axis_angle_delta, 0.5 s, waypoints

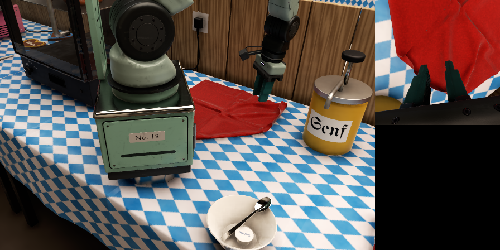R 357 160 95, -12 7 -99, -18 98 9, 27. Camera -2 -694 573, 12 82 -55, 99 -14 0

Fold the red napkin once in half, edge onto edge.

position: -8.9 -3.6 -1.3; rotation: -0.21 -0.23 -0.95 25.5
